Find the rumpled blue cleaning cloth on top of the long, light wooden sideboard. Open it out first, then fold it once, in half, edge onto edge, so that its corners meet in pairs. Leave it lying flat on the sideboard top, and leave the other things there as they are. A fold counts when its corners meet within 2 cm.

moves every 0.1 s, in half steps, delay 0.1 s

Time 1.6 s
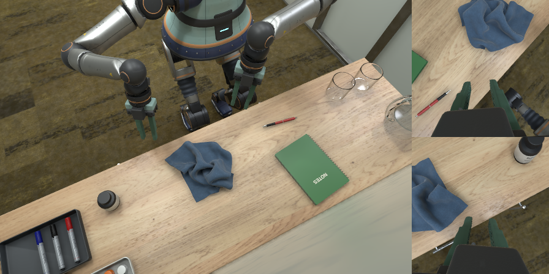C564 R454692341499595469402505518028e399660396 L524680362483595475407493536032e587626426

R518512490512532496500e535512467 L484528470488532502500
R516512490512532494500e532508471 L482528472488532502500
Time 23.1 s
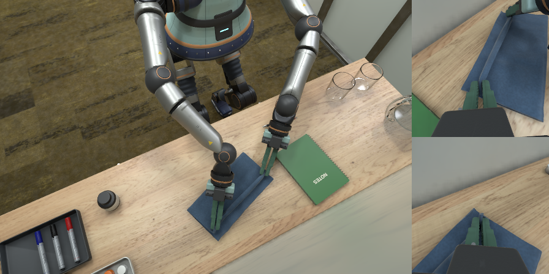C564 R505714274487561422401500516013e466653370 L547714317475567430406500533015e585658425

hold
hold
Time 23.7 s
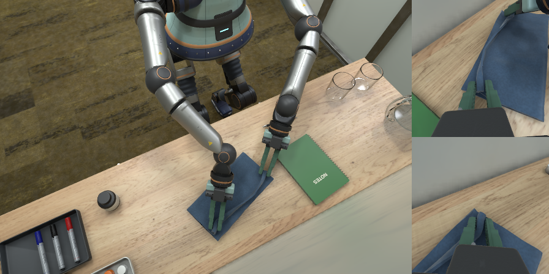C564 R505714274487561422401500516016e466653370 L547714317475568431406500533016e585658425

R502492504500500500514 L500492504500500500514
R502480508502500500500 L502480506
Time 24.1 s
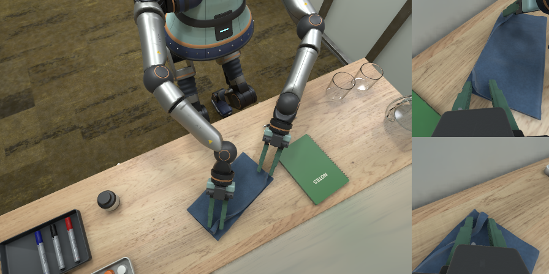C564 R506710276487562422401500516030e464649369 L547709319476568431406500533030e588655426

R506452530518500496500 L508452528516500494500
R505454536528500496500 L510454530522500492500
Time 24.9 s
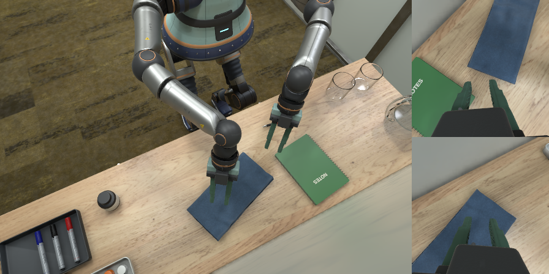C564 R508690292493590458401500516030e463636369 L552690333487591461406501533030e585638424

R506474528526500496500 L510472526522500494500
R504482518516500498500 L506482516514500496500
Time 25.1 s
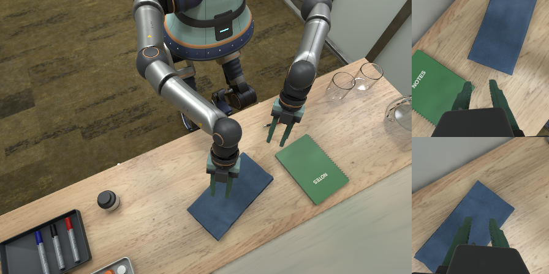C564 R509687295495594467401500516030e466634370 L553687336489594469406500533030e582635423

R502492508508500500500 L502492508
R500498504 L500498502502500498500
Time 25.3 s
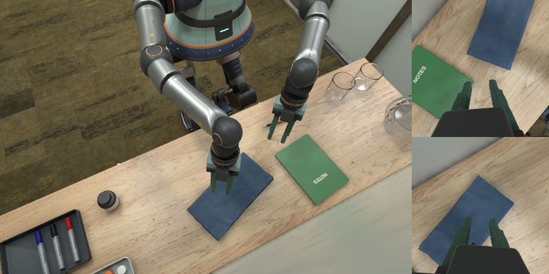C564 R509686296495595470401500516030e468634370 L553686337490595471406500533030e581634422

hold
hold
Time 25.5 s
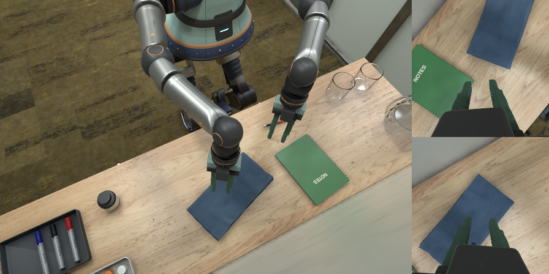C564 R509686297495595471401500516030e468634370 L553686337490595472406500533030e580634422

hold
L500500500
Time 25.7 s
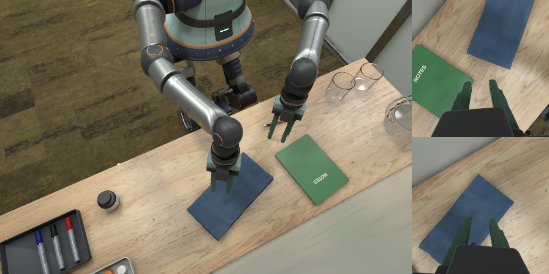C564 R509686297495595471401500516030e468634370 L553686337490595471406500533030e580634422

hold
hold
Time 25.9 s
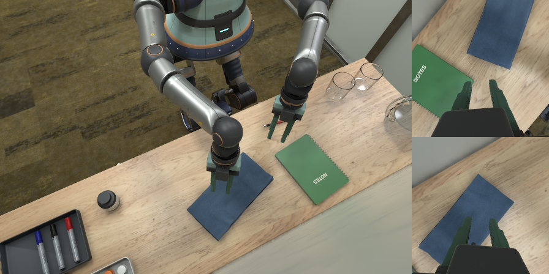C564 R509686297495595470401500516030e468634370 L553686337490595471406500533030e580634422

hold
hold
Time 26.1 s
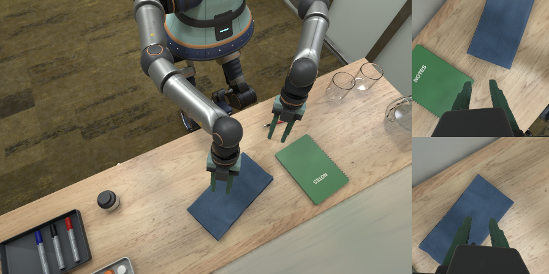C564 R509686297495595470401500516030e468634370 L553686337490595471406500533030e580634422

hold
hold
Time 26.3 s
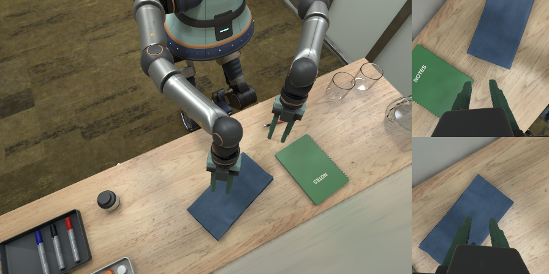C564 R509686297495595470401500516030e468634370 L553686337490595471406500533030e580634422

done
